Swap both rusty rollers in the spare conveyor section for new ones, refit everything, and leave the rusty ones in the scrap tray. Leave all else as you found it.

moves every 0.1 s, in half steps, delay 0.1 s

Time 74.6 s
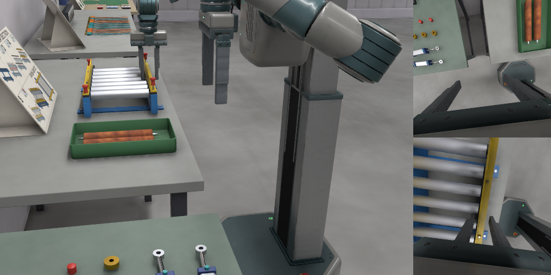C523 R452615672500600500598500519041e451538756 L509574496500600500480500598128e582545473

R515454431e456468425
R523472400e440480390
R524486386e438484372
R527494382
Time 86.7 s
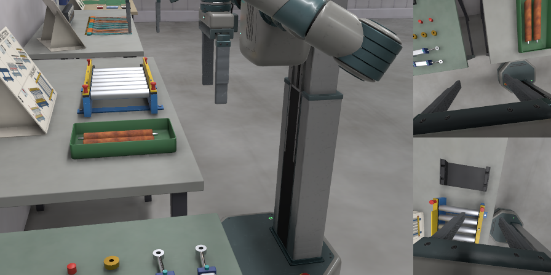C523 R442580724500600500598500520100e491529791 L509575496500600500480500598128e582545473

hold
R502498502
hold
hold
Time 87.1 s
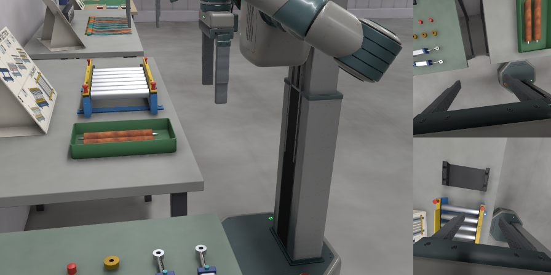C523 R442577724500600500598500520100e491528791 L509574496500600500480500598128e581545473

hold
hold
hold
hold
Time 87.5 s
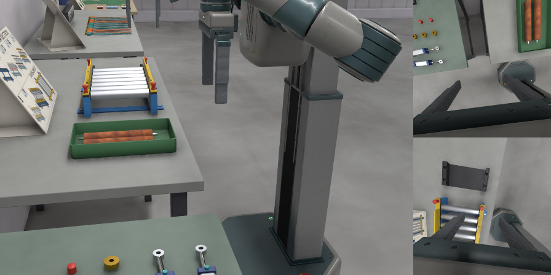C523 R442577724500600500598500520100e491528791 L509574496500600500480500598128e581545473

hold
hold
hold
hold
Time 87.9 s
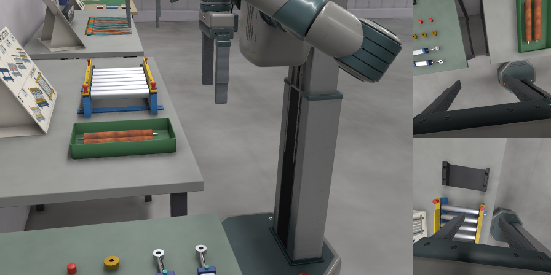C523 R442577724500600500598500520100e491528791 L509574496500600500480500598128e581545473

done
